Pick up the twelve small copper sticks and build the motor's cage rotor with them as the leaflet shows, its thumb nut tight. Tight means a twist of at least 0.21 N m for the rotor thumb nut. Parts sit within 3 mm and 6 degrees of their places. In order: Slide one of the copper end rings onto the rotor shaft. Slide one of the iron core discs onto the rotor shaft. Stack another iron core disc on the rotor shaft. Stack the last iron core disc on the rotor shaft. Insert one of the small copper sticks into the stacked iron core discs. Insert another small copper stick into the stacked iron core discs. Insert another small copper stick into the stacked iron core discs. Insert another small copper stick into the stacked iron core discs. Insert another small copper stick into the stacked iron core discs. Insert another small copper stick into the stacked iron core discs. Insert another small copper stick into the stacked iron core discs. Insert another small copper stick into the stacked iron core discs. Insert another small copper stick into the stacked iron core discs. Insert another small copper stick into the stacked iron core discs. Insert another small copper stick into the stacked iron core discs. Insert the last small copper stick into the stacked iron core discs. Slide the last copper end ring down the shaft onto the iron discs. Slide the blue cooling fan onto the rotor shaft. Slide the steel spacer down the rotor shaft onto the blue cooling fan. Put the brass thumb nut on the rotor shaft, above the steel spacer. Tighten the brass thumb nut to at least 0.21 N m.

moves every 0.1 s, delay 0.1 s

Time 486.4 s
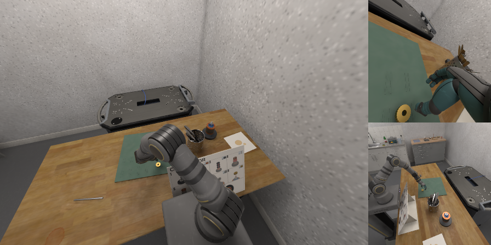C545 R459685348500600503562498579048t513510604i520570605m505570605e486575301

hold
R497504491
hold
hold
hold
hold
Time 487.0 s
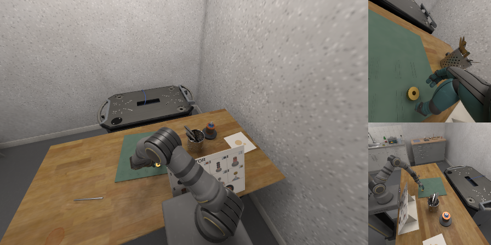C545 R456687343500600500564500577048t513510604i520570605m505570605e484577301

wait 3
R502500501
hold
hold
R501499501
hold
hold
R498507503
R496516506
R496524507
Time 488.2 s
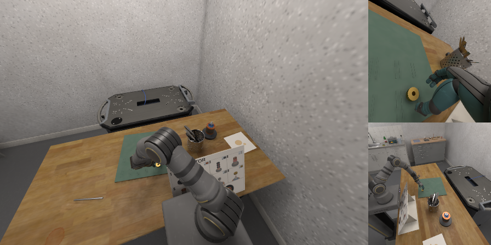C545 R456688344500600500564500577048t513510604i520570605m505570605e483578301

R497527506e491524510
R498525503
R499520502
R500513501500500500500
hold
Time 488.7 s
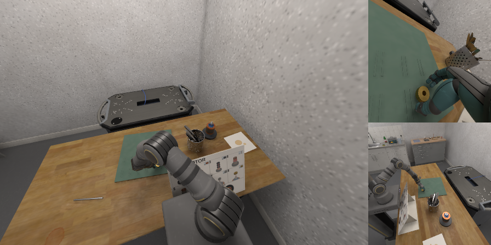C545 R455697345500600500564500577048t513510604i520570605m505570605e480585304

R501503500
hold
hold
hold
Rt500505500i500495500m500495500
hold
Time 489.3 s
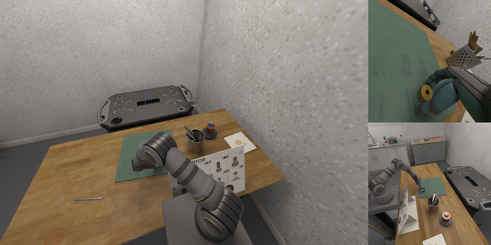C545 R455698345500600500564500577046t513510604i520569605m505569605e480586304

Ri500495500m500495500
Rt500504500i500495500m500495500
Rt500504500i500495500m500495500
Rt500504500i500495500m500495500
Rt500504500i500495500m500495500
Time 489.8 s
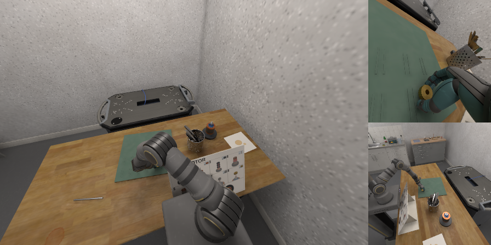C545 R455698345500600500564500577031t513517604i520561605m505561605e480586304

Rt500504500i500495500m500495500
Rt500504500i500497500m500495500
Rt500504499m500498499
Rt501512497i499495498m500496498
Rt501519494i499491497m500492496
Rt501520494i499490497
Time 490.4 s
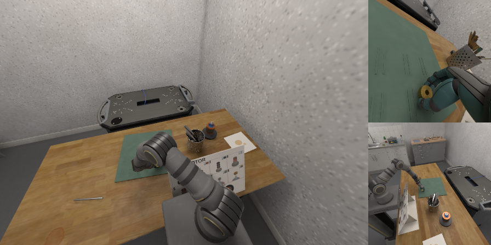C545 R455698345500600500564500577025t513520604i520558605m506558605e480586304

Rt501520494i499489497m499490496
Rm499490497
Rt502519495
hold
hold
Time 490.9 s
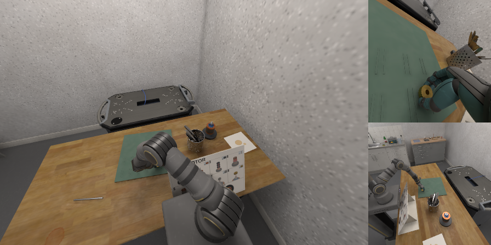C545 R455698345500600500564500577024t513520604i521557605m505557605e480586304

hold
R501496500
R501491500
R501482500
R502473502
R504461508498496502500
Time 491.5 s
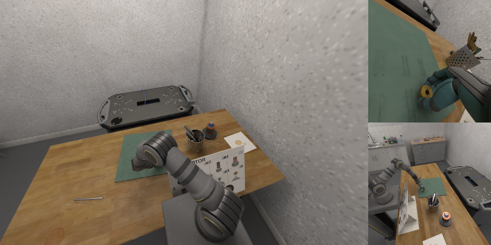C545 R455695345500600500564500577024t513520604i521557605m505557605e481583303

R508451516496492505500
R512445525494486508500
R516444533492482510500
R518444537491479512500
R519445540490478512500
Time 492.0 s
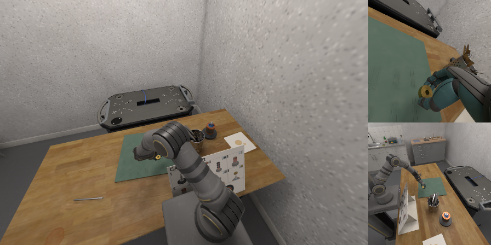C545 R458677352492599493552510585024t513520604i521557605m505557605e496568303

R519444541490478513500
R519444541491478513500
R519444542491477514500
R518445541491477513500
R518447540491477513500e547503517
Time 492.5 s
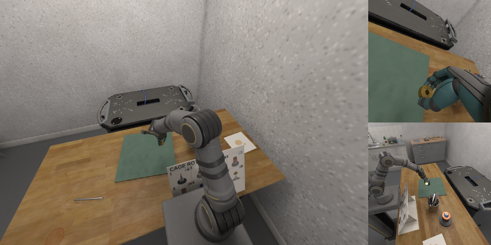C545 R464656366481595476524528593024t513520604i521557605m505557605e516560305

R517449538491479512500e542509520
R515457533492482511500
R512465526494485509500
R508477516496490506500
hold
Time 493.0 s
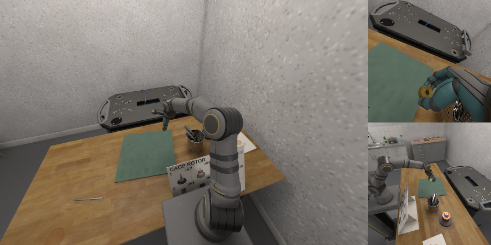C545 R469640379476589462496539592024t513520604i521557605m505557605e528564311

R502495504499498502500
hold
hold
hold
hold
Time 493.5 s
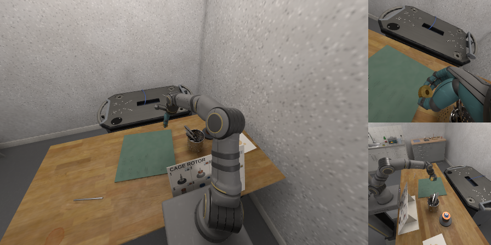C545 R470638380475588460493540591024t513520604i521557605m505557605e528565312

hold
R500500499
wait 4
B500496500
B500485500
B500470500
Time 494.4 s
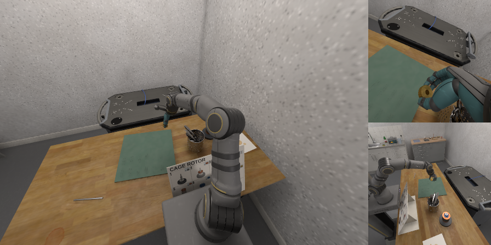C545 R470638380475588460493540591024t513520604i521557605m505557605e530565313

B500455499
B500444499
B500439499
B500440500
B500446500
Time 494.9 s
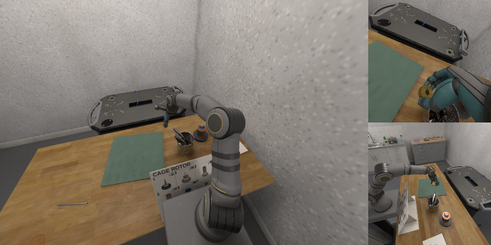C545 R473634382474588460494540591024t513520604i521557605m505557605e533561315

B500456499
B500471499
hold
hold
hold
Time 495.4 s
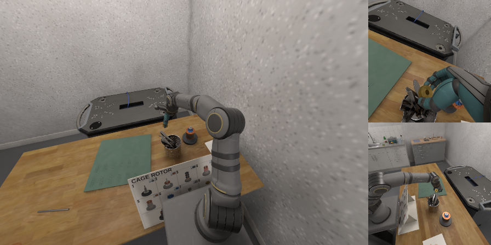C545 R471636385474588460493540591024t513520604i521557605m505557605e529563317

hold
hold
hold
hold
R501500500
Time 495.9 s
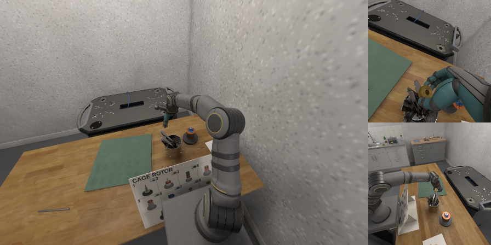C545 R467638381475588460493540591024t513520604i521557605m505557605e525564313

R504504502501497499500
R511513507504491498500e510508508
R522526514508482496500e521516515
R536537523514472494500e535526521
R548542532519465494500e548536523
R557540539523463494500e559546522
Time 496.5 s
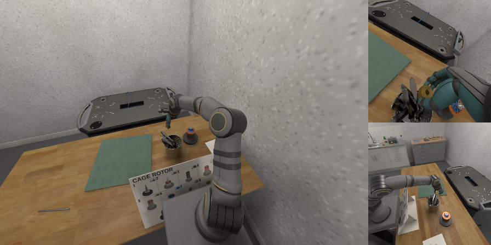C545 R474645385486592464477533592024t513520604i521557605m505557605e533571319

R562532543524465496500e565553516
R565522544523470498500e565557509
R566513542521477500500e559557502
R563507538518483501500e550553497
R555503531514489501500e538545494
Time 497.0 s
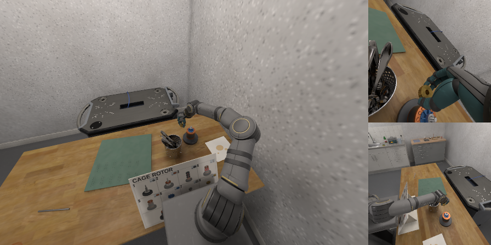C545 R497656402500599489442509581024t513520604i521557605m505557605e556591322

R541501522510493501500e525533495
R526501512506497500500e515520496
Re507509498
R505500502t502520494i497489497m501491496
hold
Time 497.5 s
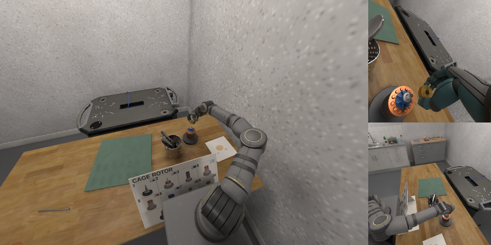C545 R510657409500600500435500576024t513520604i521557605m505557605e563599321

hold
R497504495
R495509489
R494513487
R495514487
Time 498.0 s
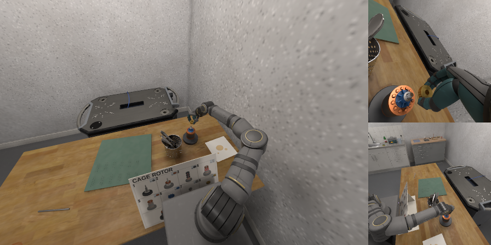C545 R509659407501600500435500576025t513520604i519557605m506557605e563599320

hold
R498506495
hold
hold
hold
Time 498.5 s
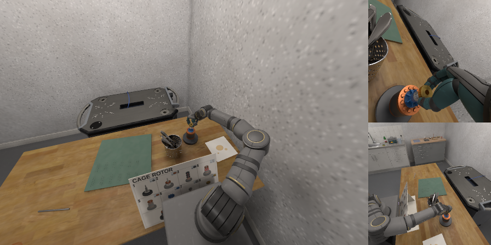C545 R508662405500600500436500576025t513520604i519557605m506557605e564599319

R499502500499500500500
R499504500
R499506500
R500506500499499499500
hold
hold
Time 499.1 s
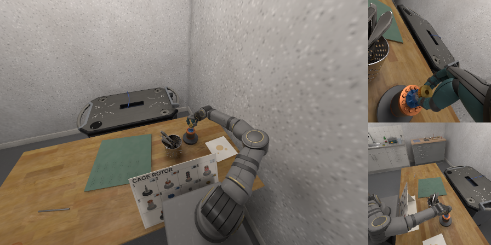C545 R508664405501600499435501576025t513520604i519557605m506557605e564600320

R500501500500500500500
R500500500
hold
hold
R500501500
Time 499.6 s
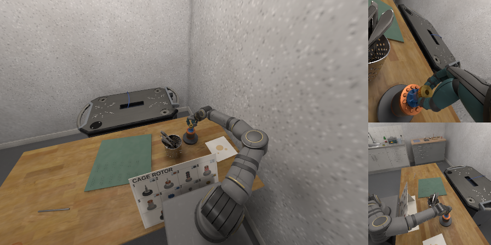C545 R508664405501600499435501576025t513520604i519557605m506557605e564600320

R500503500t501520494i499490497m499491497
R500505500499500501500
R500506500
hold
hold
hold
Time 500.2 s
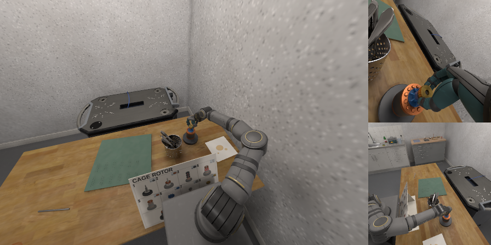C545 R508666405500600498435501576024t513520604i520557605m505557605e564601320

hold
R500500500500506500500
R500500500500513500500
R500500500500525500500e489471499
R500501500500535499500
R500501500499546499500
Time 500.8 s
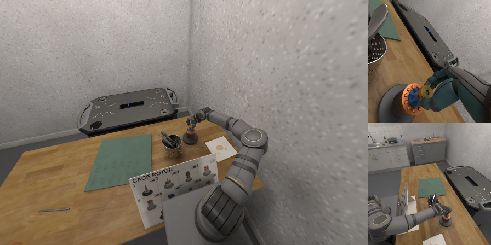C545 R508666405500600498447501585024t512520604i520557605m505557605e561594320

R500501499500553499500e454452504
R501500500500559500500
R501500500501561500500
R501500500501562500500
R501500500501562499500e459504516
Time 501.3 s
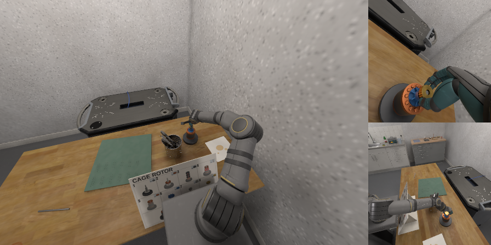C545 R508666405499600497513503599024t512521604i520558605m505558605e544581322

R501500500501563499500
R501500499501563498500
R501500499500563498500
R500500499500561498500e459536520
R500500499500555499500
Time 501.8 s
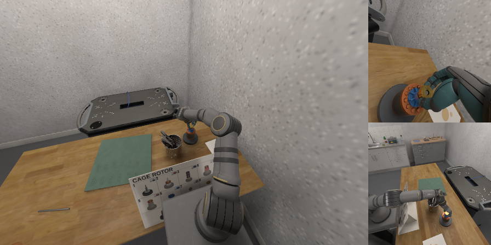C545 R509666405498600500581501558024t512520604i520557605m505557605e529588330

R500500498500546499500
R500500498500531500500
hold
R500500499500507500500
hold
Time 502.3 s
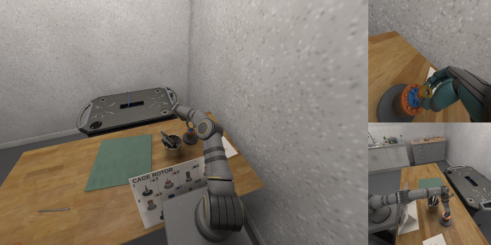C545 R509666405499600501599501513024t512520604i520557605m505557605e521597333

hold
hold
R500500499499498499500t502515496i499492499m500493498
R499500499499496499500t501505499i500497499m500498499
R499500499499491499500t500499500i500501500m500501500
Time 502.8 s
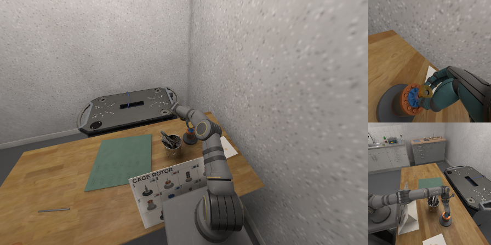C545 R509666405500600500599500513025t513520604i520558605m505557605e520597333

R499500500499483500500t499499500m500501500
R500500500499464500500t499498500i499501500m500501500
R500501501500444500500t499497500i500502500m500502500e540461484
R501500500500429501500t500494500i500505500m500505500
R501500499500421501500i500505500m500506500e555462474
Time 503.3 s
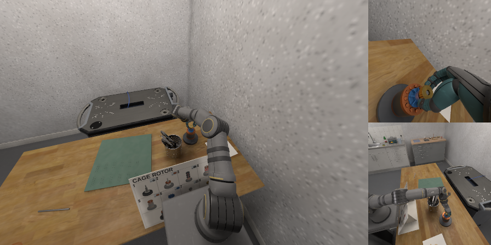C545 R509666405500600500582500557033t513516604i520561605m505561605e530587329

R500500498499418501500m500504500
R499500497499417501500t500499500
R499500497500423501500e553500481
R499499498501430501500
R500499500501436502500e557540491
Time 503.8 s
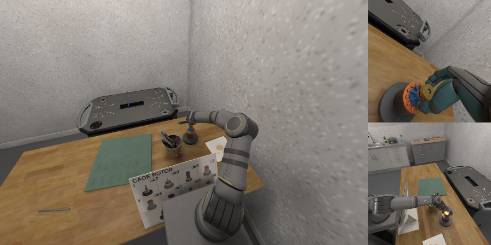C545 R508667404501600497494503600039t513513604i520565605m505565605e549581321

R501498502502438502500
R502497503501439502500
R502497503501435503500
R502498503500429503500
R501500501500429503500
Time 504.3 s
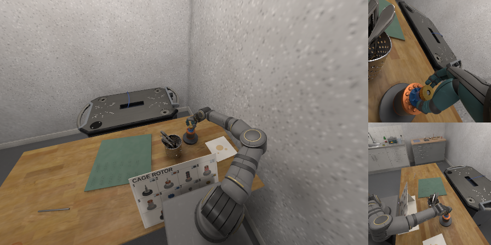C545 R508666405502600498423503564039t513513604i520565605m505565605e563605322

R500501500500437503500
R499501498501454503500
R499501498501472502500
hold
hold
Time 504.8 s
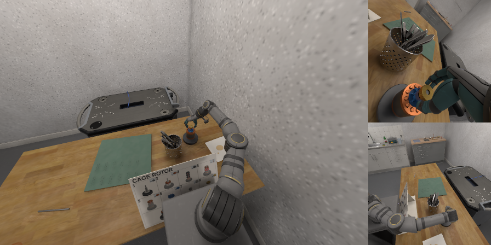C545 R508667405500600500400500510039t513513604i520565605m505565605e551615329

hold
hold
hold
R500499500500501500500t500506500i500495500m500495500
R500499500500503500500
R500499500500504500500m500495500e505502498
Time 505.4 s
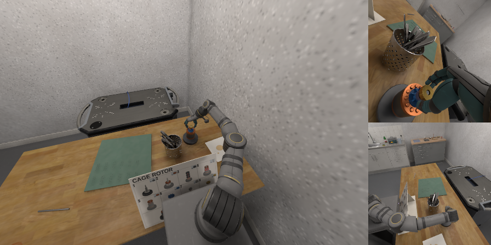C545 R508667405500600500400500509033t513517604i520561605m505562605e551615329

R500500500500506500500t500504500i500495500m500495500e507501498
R500500500500512500500i500499500m500499500
R500499500500521500500t501514497i499495499m500495498
R500499500500540499500t502523493i499491497m500491496e535484479
R500499500500557499500t503524492i499490497m500490496
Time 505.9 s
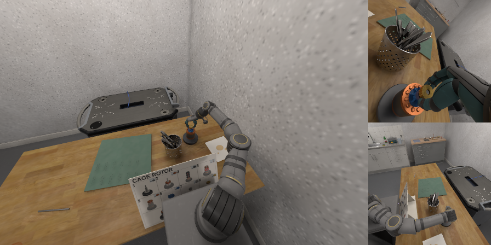C545 R508667405501600500404501529026t513520604i520558605m506558605e557613326

R500499500500566500500t503523492i499489497m499488496
R499500499501568501500t502524492i499488497
R498502498501565502500t502523492e465411493
R499501498501563502500t502521494i498490498m500491497e433408498
R500500499501562502500t503517496i498494499m500493498
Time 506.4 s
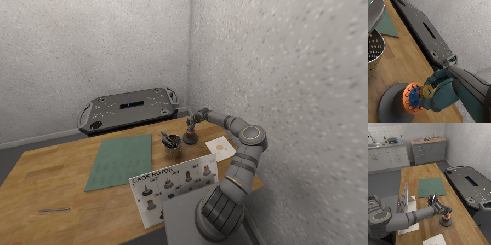C545 R508667405502600499458502591024t510521604i521556605m505558605e555587321

R502498500501566501500t505514497i499495499m500494498
R502492503502572500500t504505498i499498499m500497499
R502493504503578499500t503502500i500498500m500499500
R501493504503581498500t501500500i499498500
R501493502503582498500t499502499i499497499
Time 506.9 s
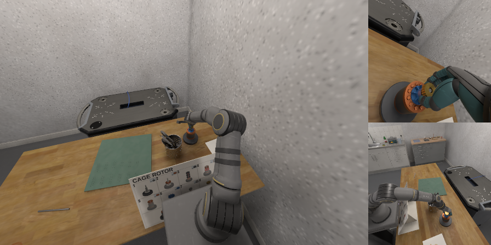C545 R509668404499600498546502589023t514521604i520557605m505556605e529576323

R500495501502581498500i499498500
R499496499501572498500t500506499i500499500m501500500
R498497498500559499500t503512498m501499500
R498499498499539499500t504516497i500497499m500497499
R499500498499522500500t504514497
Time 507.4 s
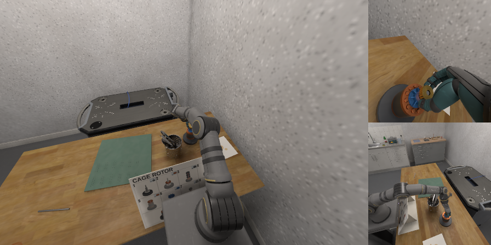C545 R509667405500600500598500520026t511519605i520558606m506558605e515592331

Rt504511497
Rt503508499i499496499m500497499
Rt503506499i499496499
Rt502508499
Rt502507499
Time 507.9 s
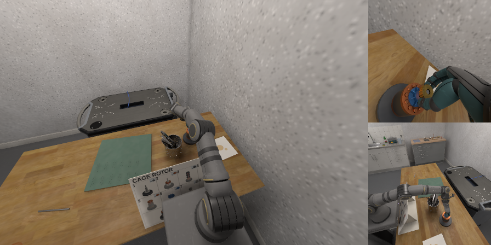C545 R509667405500600500599500512026t513519605i520558605m505558605e513595331

R500499500500499500500t500503500i500498500m500499500
R500499500500497500500t500499500i500501500m500501500
R500499500500492500500t500499500
R500499500500486500500t500498500i500502500m500502500e510485496
R500499500500468500500t500497500i500502500m500502500
R500499500500448501500t500495500i500505500m500505500
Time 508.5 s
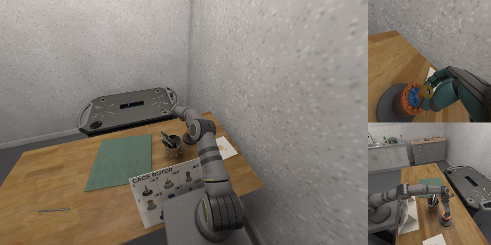C545 R508667405500600500598500521030t513518605i520560606m505560606e515591330

R501500500500432501500m500505500e536450478
R501500498499422501500
R500500497499419501500
R499500497499417501500e550478480
R499500497500422501500e560496486
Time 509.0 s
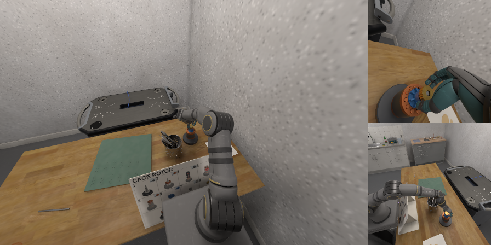C545 R509667405500600499546501589039t513513605i520565606m505565606e530575322

R500500498500429501500
R500499500501435502500
R500497502501438502500
R502495504502439503500
R503494504502436503500
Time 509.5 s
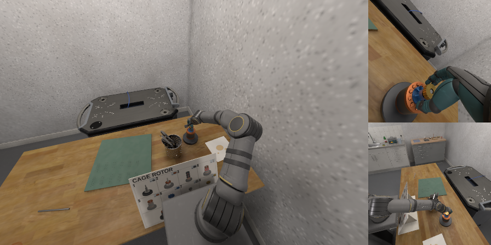C545 R507668404502600497458503591040t513513605i520565606m505565606e556588321

R504495503501430503500
R503497501500429503500
R501500500500436503500
R500501498500450503500
R500501498500469502500
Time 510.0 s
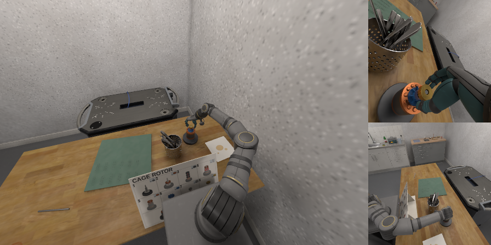C545 R508666405502600500404502528040t513513605i520565606m505565606e555611327

hold
R500500499
hold
hold
hold
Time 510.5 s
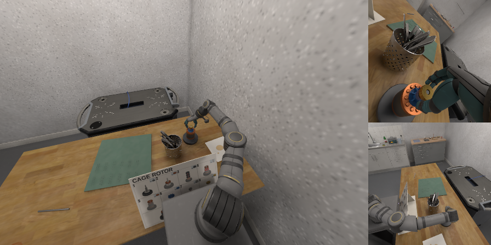C545 R508667405500600500400500509040t513513605i520565606m505565606e551613329

R500500500500501500500t500507500i500495500m500495500
R500500500500502500500i500494500m500494500
R500500500500504500500t500507500i500494500
R500500500500506500500t500502499i500499499m500499499
R500499500500512500500t501508498i500497499m500497499e515500493
R500499500500521500500t501514497i499495499m500495498
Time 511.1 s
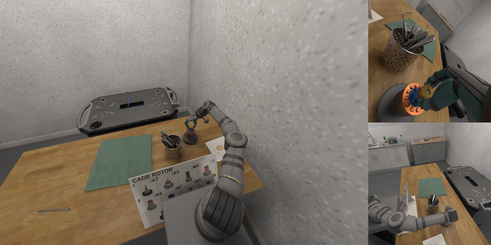C545 R508667405500600500401500513029t513518605i520559605m505560605e553613328

R500499500500540500500t501513497
R499499500500557500500t502514497i499495499m500494498
R499499500500566500500t502516496i499493498
R499501499501568501500t502517495m500494498
R498502498501565501500t501518495i499493498
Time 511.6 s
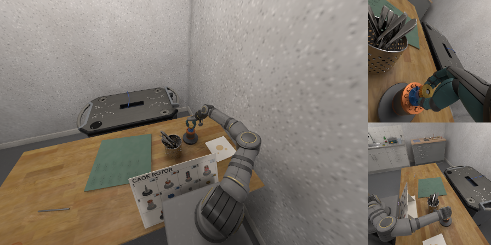C545 R508667405502600499425503566025t513520604i520558605m505558604e561598321

R499501498501563501500t502521494i499491498m499492498
R500500499501562501500t504522493
R501497501501566501500t506519494m500490497
R502492504503572500500t505513496m500493498
R502492504503578499500t504509498i499494499m500495499
